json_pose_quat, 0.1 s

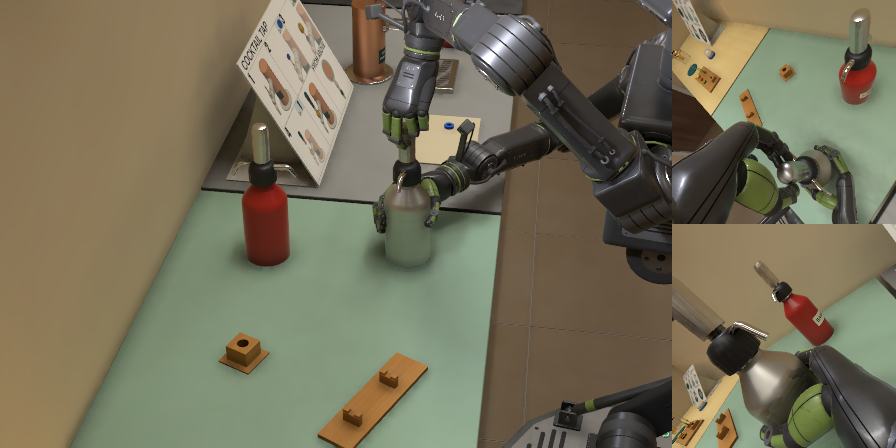R 441 104 89, -12 98 -14, 99 12 1, 66, tips 17 6 124, 21 87 125, 4 86 125, -13 88 122, -27 94 107. L 444 90 263, -7 -30 -95, -23 -92 30, 26, tips 15 -26 124, 24 -67 125, 6 -67 125, -10 -41 66, -21 -39 59. Base. Camera 25 1679 1226, 27 -77 -57, -95 -31 -2
{"right": {"position": [0.441, 0.104, 0.089], "rotation": [0.490, -0.497, -0.567, -0.437], "gripper": 0.066, "thumb": [0.017, 0.006, 0.124], "index": [0.021, 0.087, 0.125], "middle": [0.004, 0.086, 0.125], "ring": [-0.013, 0.088, 0.122], "little": [-0.027, 0.094, 0.107]}, "left": {"position": [0.444, 0.090, 0.263], "rotation": [0.153, 0.981, -0.121, -0.018], "gripper": 0.026, "thumb": [0.015, -0.026, 0.124], "index": [0.024, -0.067, 0.125], "middle": [0.006, -0.067, 0.125], "ring": [-0.010, -0.041, 0.066], "little": [-0.021, -0.039, 0.059]}, "base": [0.000, 0.000, 0.000]}

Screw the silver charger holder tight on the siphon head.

{"right": {"position": [0.440, 0.103, 0.089], "rotation": [0.492, -0.499, -0.565, -0.435], "gripper": 0.051, "thumb": [0.018, 0.053, 0.114], "index": [0.021, 0.064, 0.124], "middle": [0.004, 0.074, 0.122], "ring": [-0.012, 0.079, 0.121], "little": [-0.026, 0.089, 0.109]}, "left": {"position": [0.443, 0.090, 0.262], "rotation": [0.154, 0.958, -0.240, -0.039], "gripper": 0.007, "thumb": [0.018, -0.056, 0.113], "index": [0.022, -0.052, 0.121], "middle": [0.006, -0.053, 0.120], "ring": [-0.010, -0.041, 0.063], "little": [-0.021, -0.039, 0.057]}}
